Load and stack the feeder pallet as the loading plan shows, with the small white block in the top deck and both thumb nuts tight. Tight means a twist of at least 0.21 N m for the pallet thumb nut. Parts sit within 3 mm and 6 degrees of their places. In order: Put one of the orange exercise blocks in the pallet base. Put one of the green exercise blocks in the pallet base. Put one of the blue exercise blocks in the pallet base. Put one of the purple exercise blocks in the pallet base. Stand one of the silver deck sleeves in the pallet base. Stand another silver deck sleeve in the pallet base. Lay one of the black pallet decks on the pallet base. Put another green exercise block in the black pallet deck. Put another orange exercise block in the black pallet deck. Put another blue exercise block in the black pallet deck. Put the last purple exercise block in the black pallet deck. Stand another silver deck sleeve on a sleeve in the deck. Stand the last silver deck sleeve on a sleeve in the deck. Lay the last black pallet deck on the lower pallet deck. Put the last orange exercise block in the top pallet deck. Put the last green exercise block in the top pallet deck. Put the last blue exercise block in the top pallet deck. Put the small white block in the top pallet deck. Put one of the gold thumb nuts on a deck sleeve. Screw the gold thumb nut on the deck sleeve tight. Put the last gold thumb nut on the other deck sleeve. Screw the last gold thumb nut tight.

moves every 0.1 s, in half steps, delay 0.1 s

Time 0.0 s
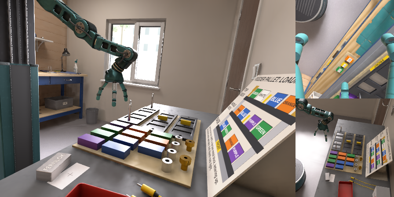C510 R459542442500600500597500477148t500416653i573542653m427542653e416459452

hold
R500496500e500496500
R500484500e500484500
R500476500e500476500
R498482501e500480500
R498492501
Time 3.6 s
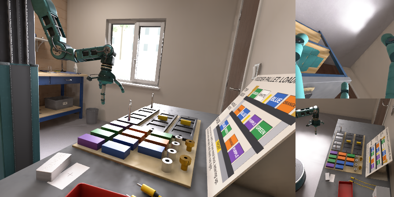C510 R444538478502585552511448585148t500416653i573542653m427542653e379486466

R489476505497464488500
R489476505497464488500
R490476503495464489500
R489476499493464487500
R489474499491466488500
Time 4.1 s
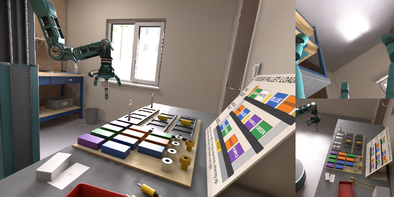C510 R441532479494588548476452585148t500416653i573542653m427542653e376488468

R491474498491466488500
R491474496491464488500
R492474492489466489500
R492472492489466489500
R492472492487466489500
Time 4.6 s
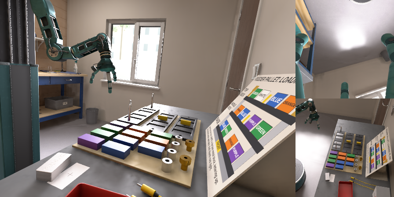C510 R438525477491593536444465575148t500416653i573542653m427542653e372489469

R493472489485466490500
R493470487485466490500
R494470487485468490500
R494470487482468488500
R494468485482468488500
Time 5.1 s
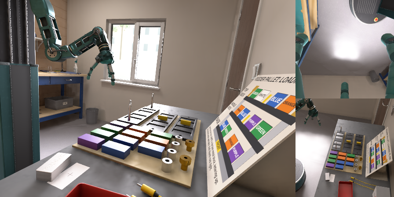C510 R436517473492598520420482557148t500416653i573542653m427542653e370490469

R495466483480470489500
R495466483480470489500
R496468485481472491500
R497480490488484495500
hold
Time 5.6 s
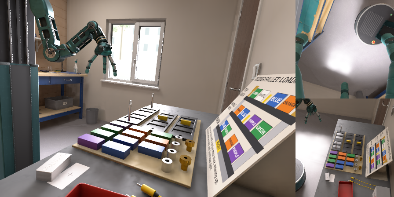C510 R435508468500600501406499535148t500416653i573542653m427542653e367490470

R499500498500500500500
R500500500500500500500
hold
B502500494
B506500482
B510500469
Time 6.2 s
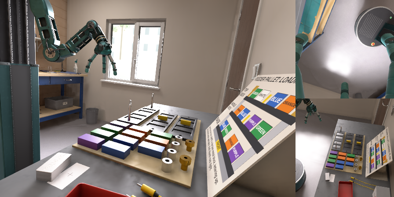C510 R435508467500600500406500535148t500416653i573542653m427542653e367490470

R505502496 B513499458
R505502494 B516499448
B519499439
B521499432
R499500498 B523498427
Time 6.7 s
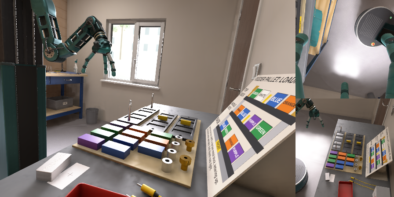C510 R441508444500600500415500552148t500416653i573542653m427542653e373490461

B524498423
B524498424
B523498427
B523498429
B521499435
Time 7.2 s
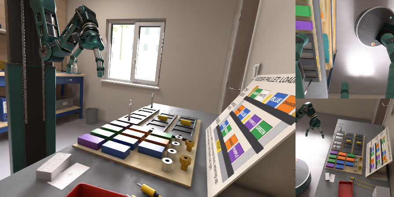C510 R440508408500600500433500574148t500416653i573542653m427542653e379490444

B518499442
B515499450
B512499460
B509499472
R500498503 B505499485
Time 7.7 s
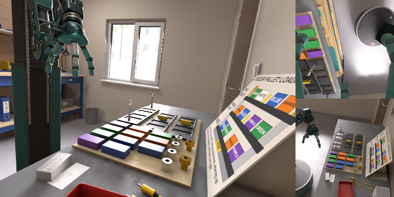C510 R433508385500600500449500586148t500416653i573542653m427542653e381490430

R502498504 B504500496
B512500505
R500500503 B526500512
R503504495 B539500519
B549501524
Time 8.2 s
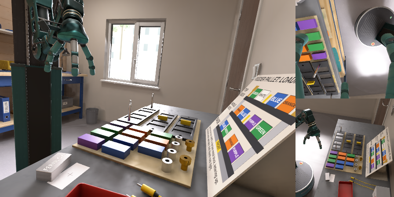C510 R438507380501600500448501586148t500416653i573542653m427542653e385490425

B557501527
R505502496 B560501527
B558501527
B554501526
B546501521
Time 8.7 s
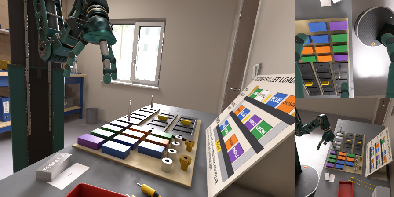C510 R465508363500600500440500580148t500416653i573542653m427542653e406490405

B535501516
R496498502 B521501510
hold
hold
hold
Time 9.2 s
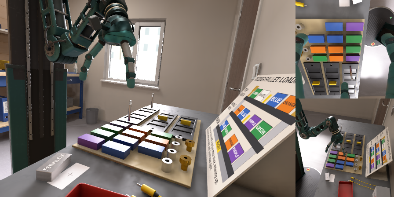C510 R477508357500600501437499578148t500416653i573542653m427542653e419490395

hold
hold
hold
hold
hold
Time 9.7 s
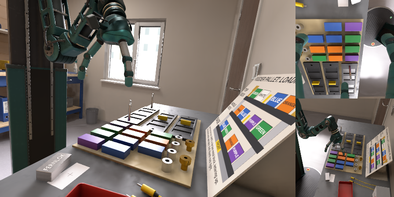C510 R477508357500600500437500578148t500416653i573542653m427542653e418490395

hold
B500500500 E504502
E524511
E553525
E581537
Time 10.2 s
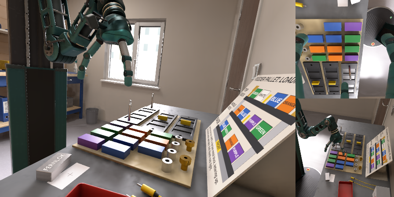C510 R476508358500600500437500578148t500416653i573542653m427542653e418490395

E591542
E580537
E551524
hold
hold
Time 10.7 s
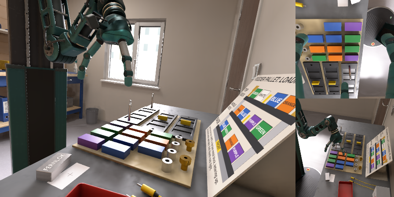C510 R476508358500600500437500578148t500416653i573542653m427542653e418490395

hold
hold
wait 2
R511522507t500503500i497498500m503498500
R521546512t500509500i492496500m508496500
R528564518t500512500i490494500m510494500
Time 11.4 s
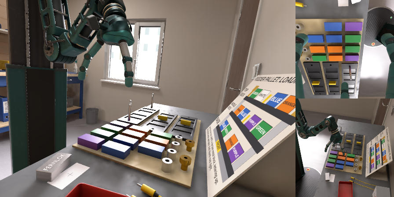C510 R477509358500600500437500578148t500416653i572542653m428542653e418491395

R533572520t500510500i491495500m509495500
R535580521t500508500i491495500m509495500
R538582523t500505500i491495500m509495500
R535578521t500505500i491495500m509495500
R533572520t500506500i491495500m509495500
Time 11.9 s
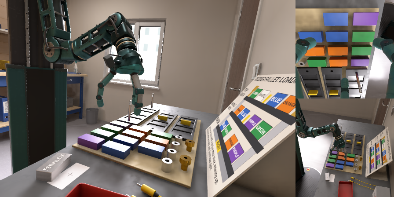C510 R486529364499600500437499578118t500432653i558533653m442533653e416491398

R527560516t500507500i491495500m509495500
R521546512499498498500t500508500i490494500m510494500
R511524507t500508500i490494500m510494500
R503508503t500508500i490494500m510494500
Rt500508500i490494500m510494500
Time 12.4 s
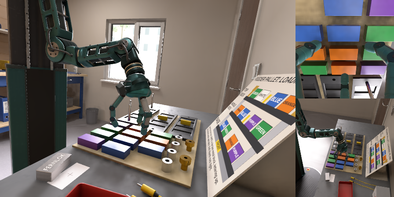C510 R492544368500600500437500577090t500442653i544525653m456525653e418491399

Rt500508500i489494500m511494500
Rt500510500i490494500m510494500
R502500499t500512500i495497500m505497500
R502502499t500512500i497498500m503498500
R502504499t500502499i497498499m503498499
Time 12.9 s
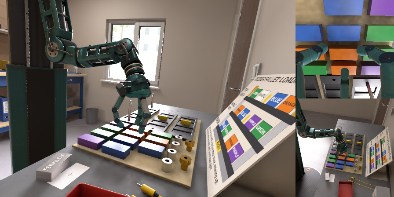C510 R492544368500600500437500577059t500456653i530517653m470517653e418491399

R499504498t500506498i489494497m511494497
R499504498t500503500i499500500m501500500
R500506500
R502506499t500503501
R502504499
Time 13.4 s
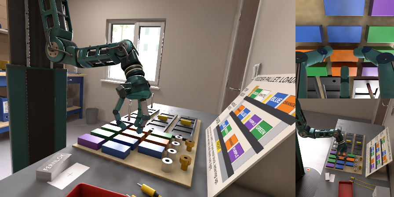C510 R493545367500600500437500577047t500465652i526515652m474515652e418491399

R500506500
R500512500
R500518500
R500518500
R500516500
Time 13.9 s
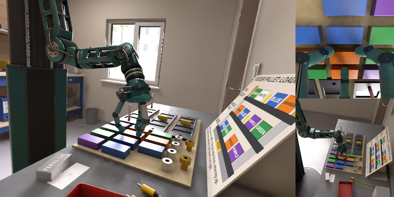C510 R493548367500600500437500577049t500467653i528516653m472516653e418491399

R500514500
R500510500
hold
hold
hold
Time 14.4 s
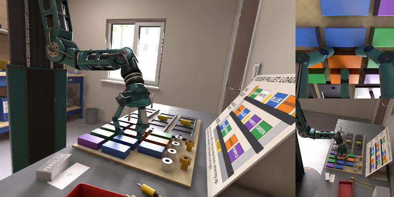C510 R493551367500600500437500577049t500467653i528516653m472516653e418491399

R500504500t500506500i495497500
R500506500t500512500i490494500
Rt500513500i498499500
Rt500507499i498499499m502499499
Rt500501498i494497497m510494497
Rt500503496i488494494m516491494
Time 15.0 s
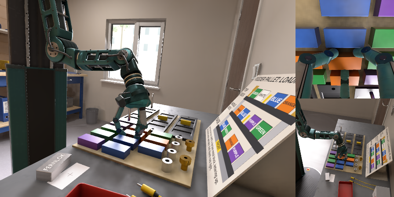C510 R493552367500600500437500577041t500476653i524514653m470517653e418491399

Rt500505496i488494495m517491494
R500498500t500504498i491496497m513493496
R500480500t500505498i491497497m513493496
R501458504t500505498i490496497m515492495
R516446526500502500500t500506498i489496496m519490493
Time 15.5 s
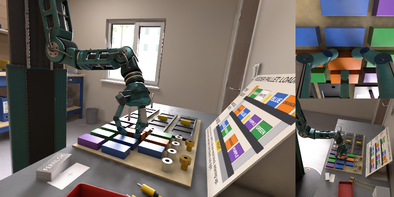C510 R493549367500600500437500577038t500476651i521512651m471517653e418491399

R530446553i490497496m518490493
R540452577500502500500i490497496m517491494
R541462592500502500500i490498496m517491494
R536474600500502500500i490498496
R526486603i490499496
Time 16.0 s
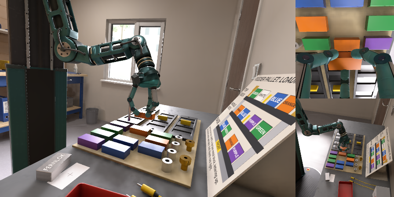C510 R501537386501600499438501578037t500477651i520512651m471517653e424490402

R510498605i490499497
R493510605i490500497
R470526595i490500497m517490493
R455536582502498499500t499505498i490500497
R454534561503496501500i490500497
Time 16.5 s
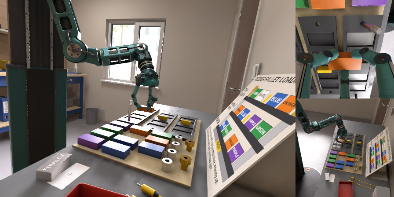C510 R499540413500600499438501579037t500477651i520511651m471517653e426489410

R465524538i490501497
R481512519t499504499i490501497m518490493
R496504506500498500500t499504499i490501497
R500500500t499504499i490501497
Rt499504499i490502498
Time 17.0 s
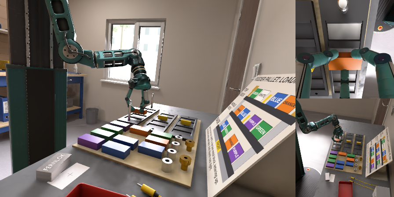C510 R493544421500600499436501577037t500477651i520511651m471517653e420490411

Ri491502498
R499504498t499504498i491502497
R501510496502502499500t499504498i490502497
R501514496t499504498i490502497
R499512498t499504499i491502498
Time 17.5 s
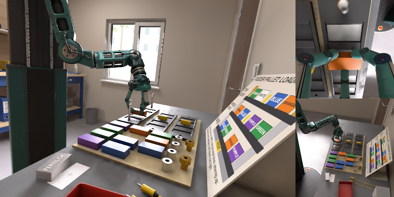C510 R493546420500600500437500578037t500477651i520512651m471517653e420490411

R498512501t499504499i491502498
R499510503t499504499i491502498
Rt499504498i491502497
R500500500t499504498i491502497
Rt499504498i491502497
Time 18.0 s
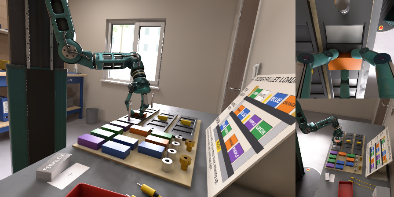C510 R493548420500600500437500578037t500477651i520512651m471517653e420490411

Rt499504499i491502498
R500500500t499503499i494500499m514492495
Rt500501500i498500500m505497499
R500498500t500499500i501500500m499500500
Rm499501500
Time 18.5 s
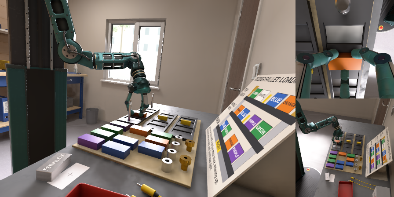C510 R493548420500600500437500578038t500476652i520512651m470517653e420490411

Rt500498500i502501500m499501500
Rt500497500i502501500m499501500
Rt500491500i507504500m496502500
Rt500489500i510506500
Rt500492501i509505501m498501500
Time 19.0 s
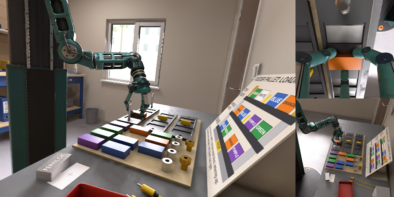C510 R493548420500600500437500578048t500470652i525514651m466519653e420490411

Rt500497501i505503501m501499500
R497486497i501501501m503498500
R492460490m504498499
R488436479500498500500
R482422466
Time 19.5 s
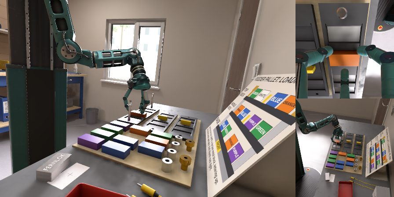C510 R492542419501600500437500578056t500465653i531518653m468518653e419490410

R475420454
R469428443499498503500
R462450429
R457476415
R455504410
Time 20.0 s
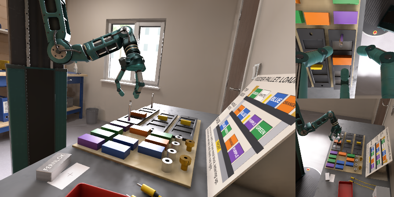C510 R484525403500600500436500577055t500465653i531518653m469518652e414492406

R455524408
R457540409
R460550410
R463554413497502499500
R466556417
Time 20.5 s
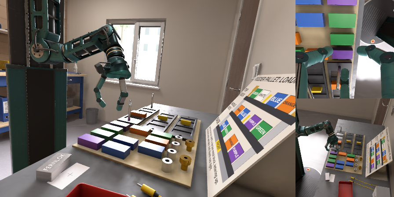C510 R473533378500600501436499577055t500465653i531518653m469518652e400493404

R470552428
R476540445
R486526467
R495512487500502500500
hold
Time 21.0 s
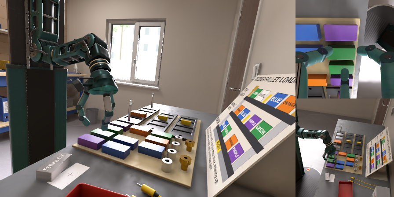C510 R466544363500600500436500577055t500465653i531518653m469518652e396492406

hold
hold
R500512500t500501500i499499500
R500524500t500505499i494497499m505497499
R500528500t500502500i498499500m501499500
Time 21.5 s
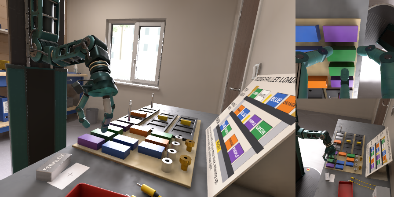C510 R467546363500600501437500578054t500465653i531518653m469518652e396492406

R500524500t500503499i497498499m502499499
R500520500t500499500i501500500m500500501
R500514500
hold
hold
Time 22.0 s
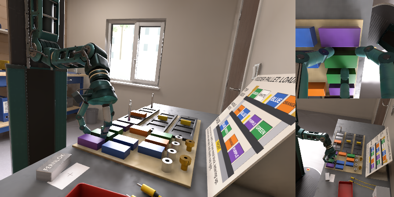C510 R467551363500600501437500578049t500467652i528516652m472516652e396492406

R500504500498500501500t500502500i498499500
R501506502t500507500i493496500
R501506502t500511500i490494500
Rt500501500i498499499m504498499
Rt500501498i495498497m512493496
Rt500504497i492496495m518490493
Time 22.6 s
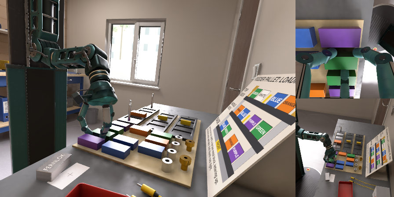C510 R467552363500600500437500578042t500473653i523513653m470517653e396492406

Rt500507496i490494495m515491494
R500498500t500506498m514492495
R500478500
R501456504
R510438522
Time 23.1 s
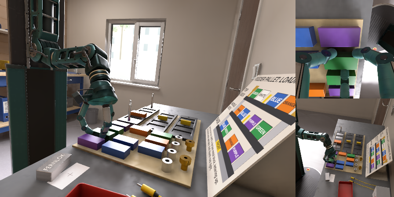C510 R467550364500600500437500578040t500473651i522513650m472516652e396492406

R518430545
R527426563
R531430576
R536434583
R537442587
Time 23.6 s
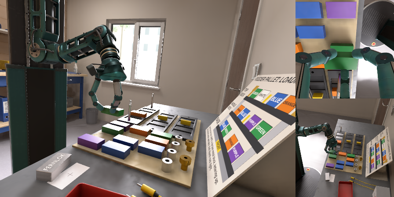C510 R472532376500600499437501578040t500474651i522513650m472516652e398493404

R539456592
R540470596
R541492598
R544514599
R543532597
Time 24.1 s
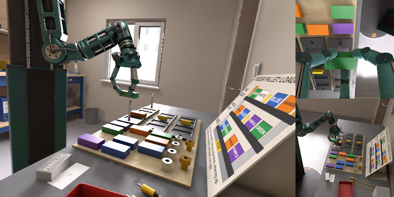C510 R482523402500600499437501578040t500474651i522513650m472516652e411492405

R540542594
R538548590
R537552587
R535552581
R532550573
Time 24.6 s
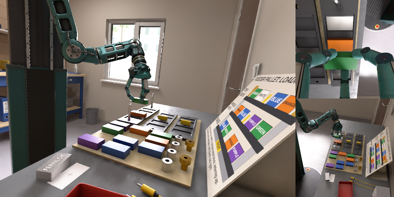C510 R492534427499600499437500578040t500474651i522512650m472516652e423489414

R527540558
R519528540
R509514520
R502504506
hold
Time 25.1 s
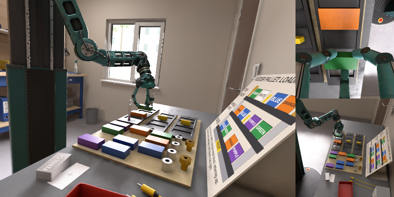C510 R498544441499600499437500578040t500474651i522512650m472516652e431485421

hold
R500504500
R502512499
R502514499
R501512497
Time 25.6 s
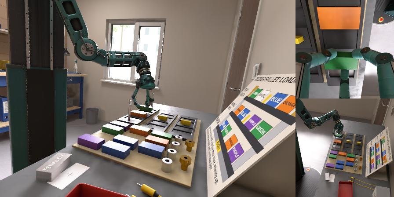C510 R499545441500600500437500578040t500474651i522512650m472516652e431485421

R500510500
R500510500
hold
hold
hold
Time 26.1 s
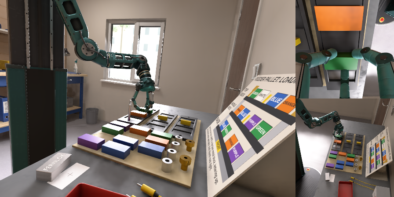C510 R499548441500600500437500578039t500474651i522512650m471516652e431485421

Ri493496497
Rt500501499i497498499m511494496
R497498499t500495501i504502501m503498499
Rt500491502i509505502m498501500
Rt500491502i509505502m498501500
Rt500493501i508505502m498501500
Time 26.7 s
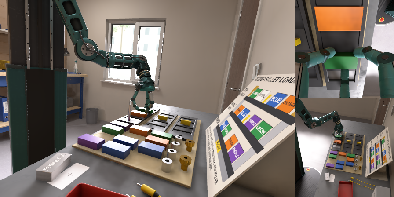C510 R499548441500600500437500578048t500468652i527515652m470517652e431485421

R500496500t500498500i504502501
R501480496500502500500i501501500
R500464487500506500500
R497454467500508500500
R493450445500510500500
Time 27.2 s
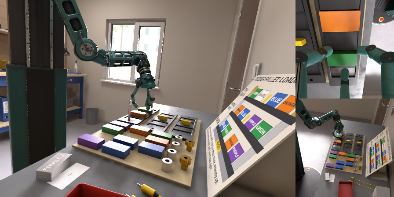C510 R499543439500600500439500579056t500464652i531518653m469518652e430486421

R492448429500512500500
R489450417500514500500
R489454410500516500500
R488458407500516500500
R489466402498516501500
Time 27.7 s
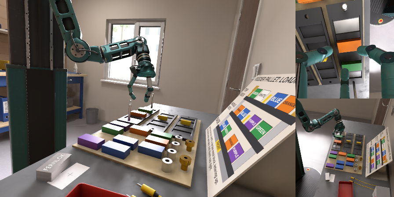C510 R496529417501600501450500586056t500464652i531518652m469518652e427488413

R488478400498516501500
R488492400498518501500
R487506398498518501500
R488522400498516501500
R489536402498516501500
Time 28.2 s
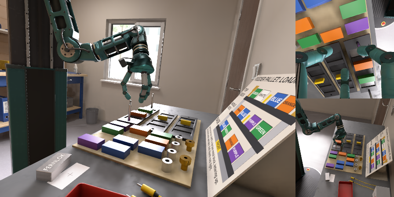C510 R493526390500600500464500593056t500464652i531518652m469518652e424489405

R487544405500516500500
R489548409499516498500
R489550417497516499500
R490548425498514501500
R491540439498512501500
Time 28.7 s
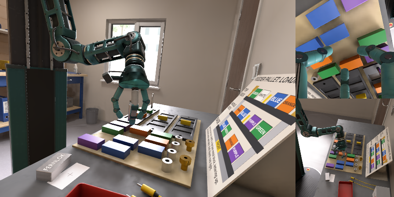C510 R490539365500600501478499598056t500464652i531518652m469518652e423490399

R495528455497510499500
R498514475
R500504494
hold
hold
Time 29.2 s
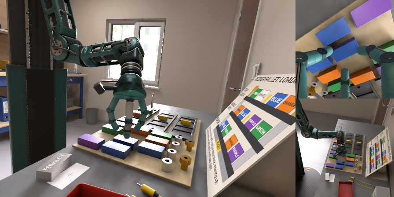C510 R489544357500600500484500599056t500464652i531518652m469518652e424489396

Rt500505500i505503500m504498500
hold
Ri505503500m504498500
Ri505503500
hold
